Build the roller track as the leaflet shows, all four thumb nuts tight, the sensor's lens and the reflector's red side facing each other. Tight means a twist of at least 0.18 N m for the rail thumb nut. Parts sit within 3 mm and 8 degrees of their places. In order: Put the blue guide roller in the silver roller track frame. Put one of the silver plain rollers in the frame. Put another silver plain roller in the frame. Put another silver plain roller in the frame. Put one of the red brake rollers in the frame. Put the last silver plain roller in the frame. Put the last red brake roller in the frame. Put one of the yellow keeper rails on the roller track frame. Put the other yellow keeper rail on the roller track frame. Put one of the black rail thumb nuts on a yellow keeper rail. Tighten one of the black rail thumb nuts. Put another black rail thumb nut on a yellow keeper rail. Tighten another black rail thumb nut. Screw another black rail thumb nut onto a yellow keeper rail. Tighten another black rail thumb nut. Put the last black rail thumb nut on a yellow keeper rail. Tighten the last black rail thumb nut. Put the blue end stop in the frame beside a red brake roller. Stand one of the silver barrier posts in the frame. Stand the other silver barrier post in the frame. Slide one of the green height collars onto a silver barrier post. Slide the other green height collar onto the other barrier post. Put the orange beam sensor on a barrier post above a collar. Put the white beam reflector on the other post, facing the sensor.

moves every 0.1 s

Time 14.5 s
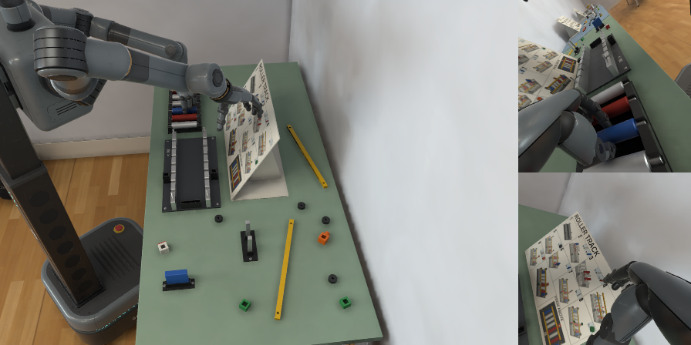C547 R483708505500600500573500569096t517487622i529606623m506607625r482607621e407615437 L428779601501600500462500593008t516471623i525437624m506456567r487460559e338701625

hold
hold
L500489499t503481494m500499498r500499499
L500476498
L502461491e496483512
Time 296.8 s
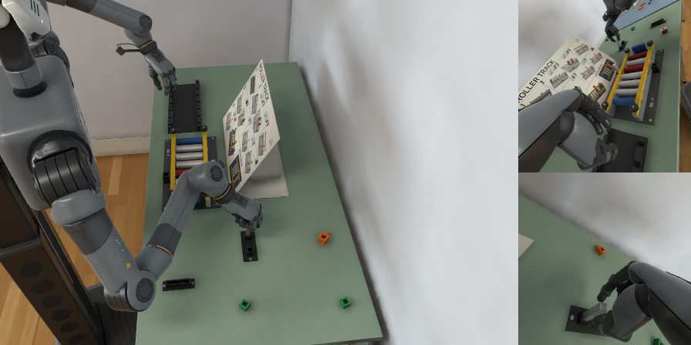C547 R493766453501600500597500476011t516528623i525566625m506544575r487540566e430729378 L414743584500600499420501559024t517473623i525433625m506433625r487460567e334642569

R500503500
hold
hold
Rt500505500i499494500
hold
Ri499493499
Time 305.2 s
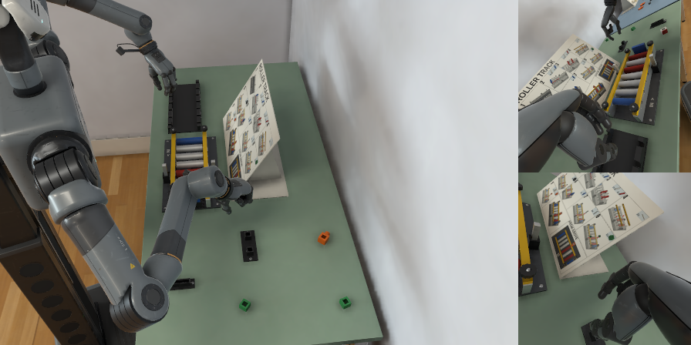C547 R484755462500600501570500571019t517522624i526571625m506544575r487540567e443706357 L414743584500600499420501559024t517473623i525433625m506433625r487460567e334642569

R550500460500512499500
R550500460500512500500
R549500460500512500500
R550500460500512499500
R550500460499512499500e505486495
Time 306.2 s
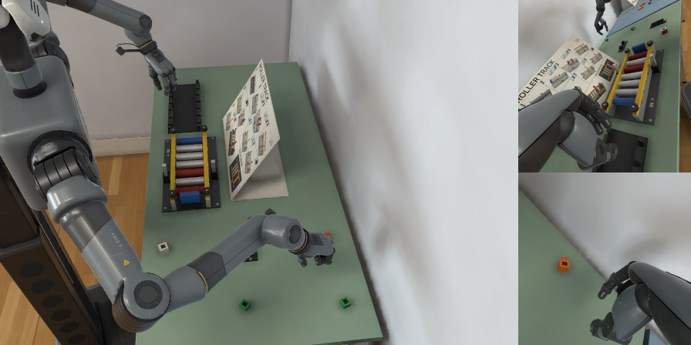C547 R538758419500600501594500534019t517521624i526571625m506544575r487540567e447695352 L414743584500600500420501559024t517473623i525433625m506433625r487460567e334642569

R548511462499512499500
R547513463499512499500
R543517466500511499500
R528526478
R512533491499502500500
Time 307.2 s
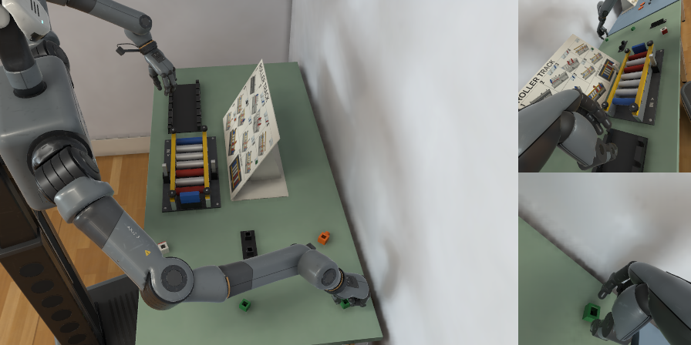C547 R561775400500600500599500516019t517521624i526571625m506544575r487540567e456703367 L414743584500600499420501559024t517473623i525433625m506433625r487460567e334642569

hold
R500507500
R500514501
R500514501
R500510500
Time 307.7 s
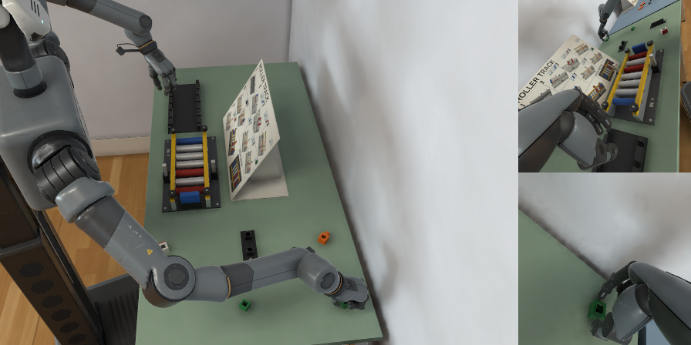C547 R561780400500600500599500516019t517521624i526571625m506544575r487540567e456705369 L414743584500600499420501559024t517473623i525433625m506433625r487460567e334642569

R499506500
hold
hold
Rt500503500i500495500
Rt500509500i499490500
Rt500504500i500497499
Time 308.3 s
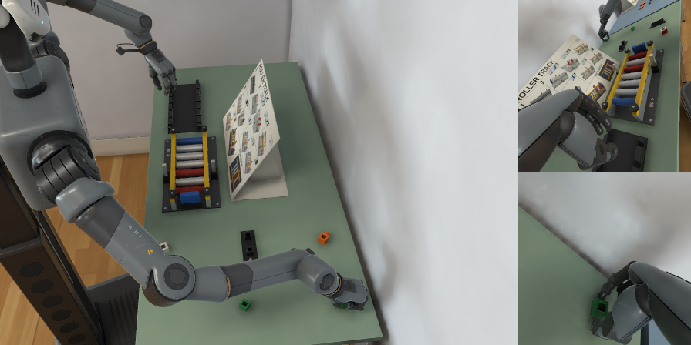C547 R561781400500600500599500516015t517524624i525567626m506544575r487540567e456705370 L414743584500600499420501559024t517473623i525433625m506433625r487460567e334642569

Rt500507499i499494498m500500499r500500499
Rt501511497i499489496m500500497r500500497
Rt502517496i499483495
Rt502515496m500500497r500500497
Rm500500497r500500497
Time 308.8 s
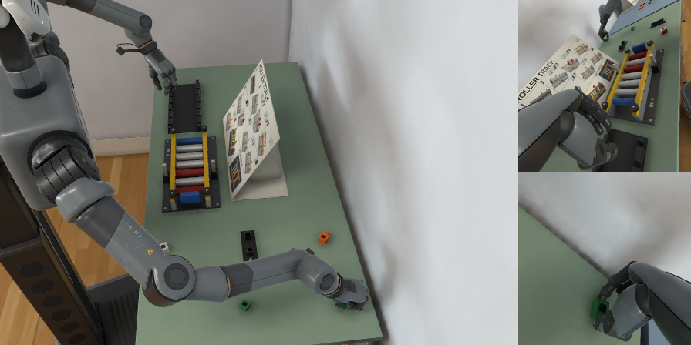C547 R561781400500600500599500516007t516529623i525562624m506544572r487540564e456705370 L414743584500600499420501559024t517473623i525433625m506433625r487460567e334642569

Rm500500497r500500497
Rm500500497r500500497
Rm500500497r500500497
R500498500
R499490500m500500497r500501497
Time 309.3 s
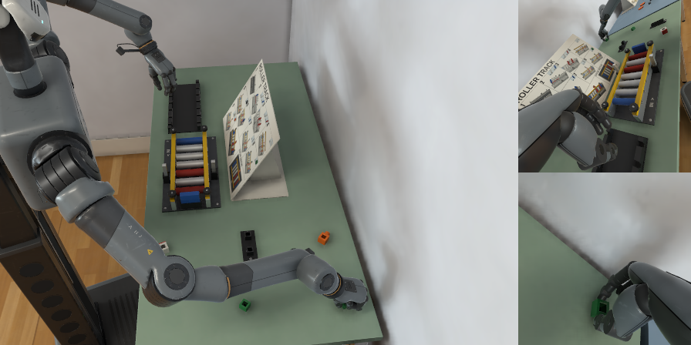C547 R561781400500600500599500516007t516530623i525562624m506544567r487540559e456705370 L414743584500600499420501559024t517473623i525433625m506433625r487460567e334642569

R493482502500498500500e496489484
R473482508500490500500
R452486515500483500500t504514496m500501498r500501499
R442488521500480500500
R442489525500479501500
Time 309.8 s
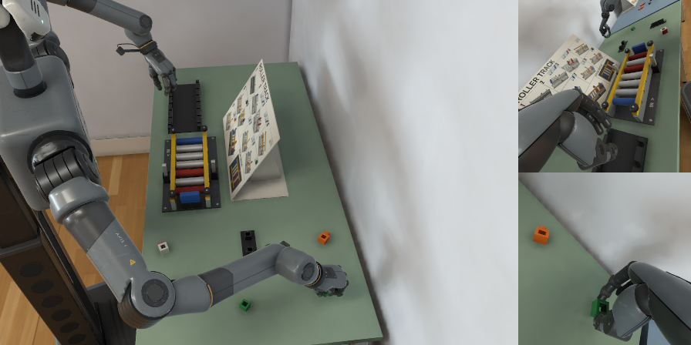C547 R544772406501600500593499536007t516530623i525562625m506545564r487542557e447698354 L414743583500600499420501559024t517473623i525433625m506433625r487460567e334642569

R445490530501480501500
R448490536501482501500
R451491540500482501500
R453491542500482501500
R455491545501484501500
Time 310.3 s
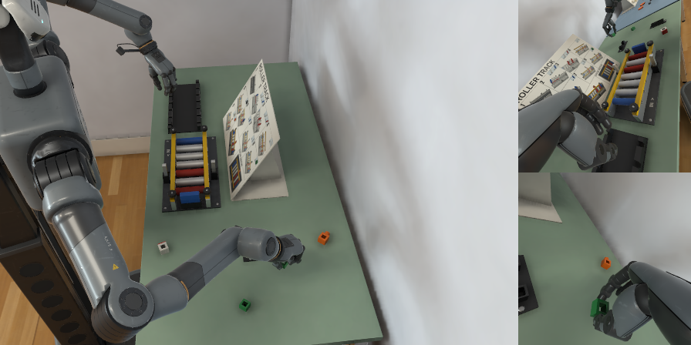C547 R517767425501600500575499566007t516530623i525562625m506545564r487542557e440692346 L414743584500600499420501559024t517473623i525433625m506433625r487460567e334642569

R458491548501485501500
R461492550500485501500
R464492551500486501500e512512514
R465492552500486501500
R466492552500486500500
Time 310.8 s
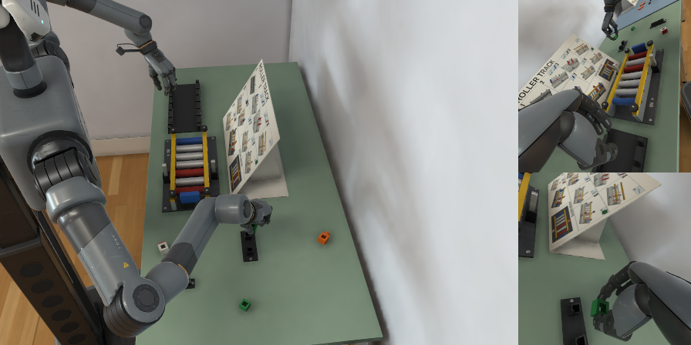C547 R496762452500600500555500583007t516530623i525562625m506545564r487542557e444698352 L414743584500600500420501559024t517473623i525433625m506433625r487460567e334642569

R467493553501487500500
R468493555501488500500
R471493556500489500500
R473493556500489501500
R473494557500489501500
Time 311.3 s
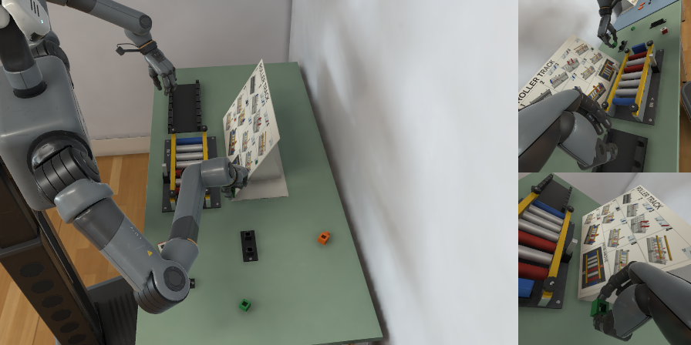C547 R479759482500600500535500594007t516530623i525562625m506545564r487542557e453710371 L414743584500600500420501559024t517473623i525433625m506433625r487460567e334642569

R473494557500490500500
R474494555501490500500
R476494553501490500500
R479495546501491500500
R483497536500493500500e506499534
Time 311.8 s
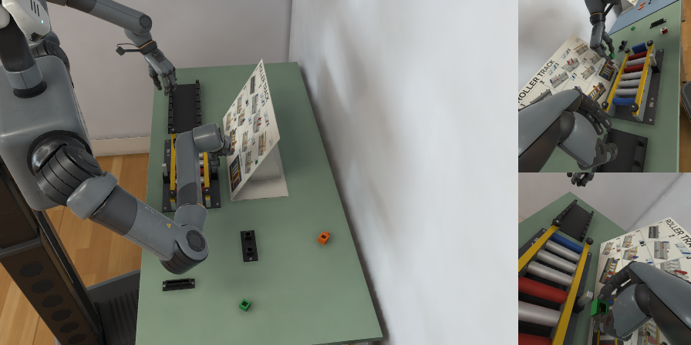C547 R466756511500600500517500599007t516530623i525562625m506545564r487542557e459715398 L414743584500600500420501559024t517473623i525433625m506433625r487460567e334642569

R490503520e502499519
R497508507501499500500
R500507500
hold
R500500499
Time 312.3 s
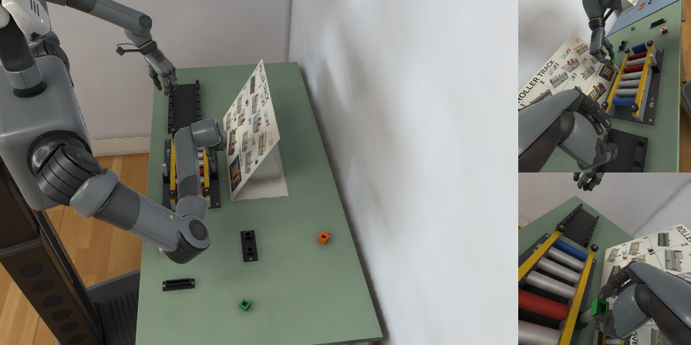C547 R463758516500600500514500599007t516530623i525562625m506545564r487542557e459715403 L414743583500600500420501559024t517473623i525433625m506433625r487460567e334642569

hold
hold
R499502500500503499500
R498503499500506498500
R498503500
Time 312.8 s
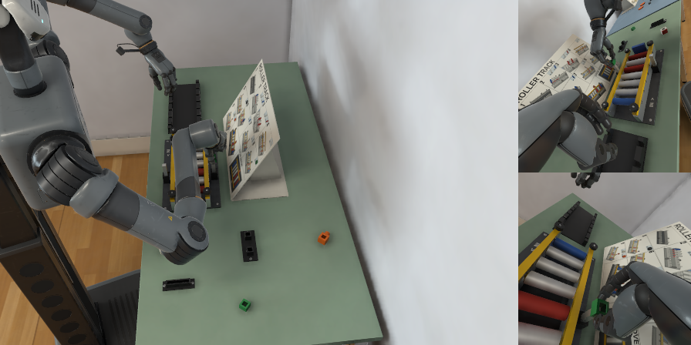C547 R463759516501600501518499598007t516530623i525562625m506545564r487542557e458717402 L414743584500600499420501559024t517473623i525433625m506433625r487460567e334642569

R499502500
R500504500
R501507500
R500511500
R500516499
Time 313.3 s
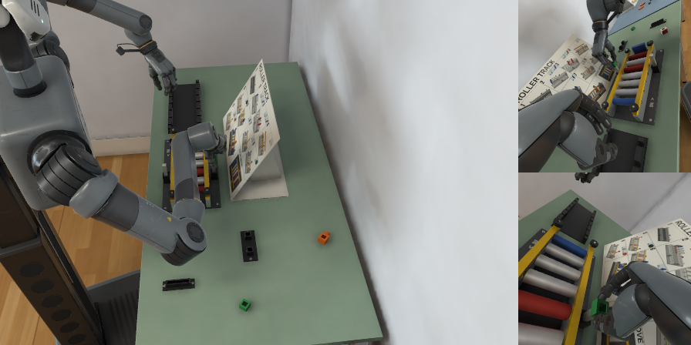C547 R463762517501600501519499598007t516530623i525562625m506545564r487542557e457718403 L414743584500600499420501559024t517473623i525433625m506433625r487460567e334642569

R500519499
R500520500
R500517500
R500511500
R500505500
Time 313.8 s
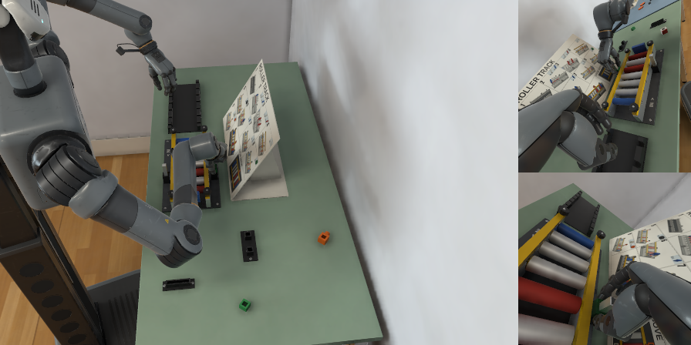C547 R463771516501600500519499598007t516530623i525562625m506545564r487542557e454720403 L414743584500600499420501559024t517473623i525433625m506433625r487460567e334642569

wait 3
Rt502507499i499492498
Rt500501500i500501500
Rt500499500
Rt500499500i500502500
Rt500498500i500502500
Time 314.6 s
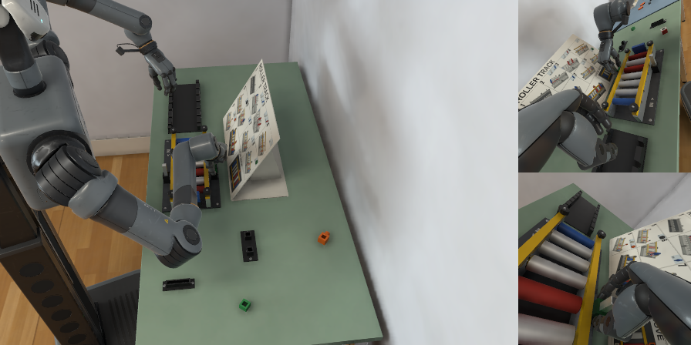C547 R463771516501600501519499598010t516528623i525564625m506545564r487542557e454720403 L414743584500600499420501559024t517473623i525433625m506433625r487460567e334642569

Rt500497500i500502500
Rt500496500i500503500
Rt500498500m500500502r500499502
Rt501499500i500502500m500499505r500499505
Rt501499500i500502500m500498507r500499505
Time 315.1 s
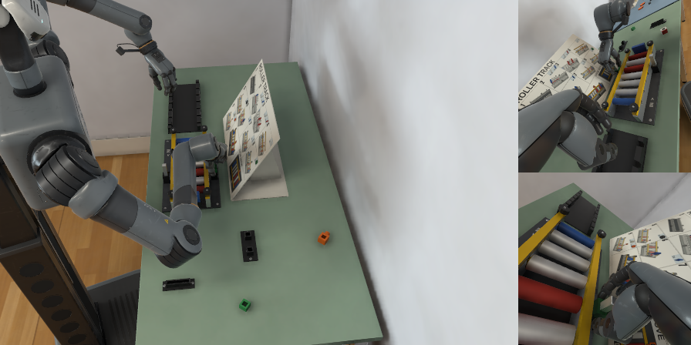C547 R463772516501600501519499598015t516525623i525568625m506545565r487541559e454720403 L414743584500600499420501559024t517473623i525433625m506433625r487460567e334642569

R500495500i500501500m500499506r500499505
R499486500m500499504
R500472497500501500500t500498500i500502500m500500504r500500503
R502459493500503500500t500498500r500500503
R506461479500511500500i500502500
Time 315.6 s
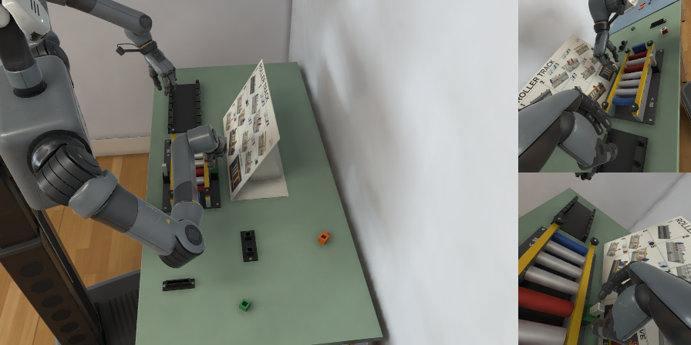C547 R463760515502600501521499598017t516523623i526570625m506543573r487540565e456718401 L414743584500600499420501559024t517473623i525433625m506433625r487460567e334642569

R510476458500522500500r500500502
R514489443499530500500m500500501e482507455
R515494438499533500500e478505454
R515496438500533500500e475504456
R515498438500533500500
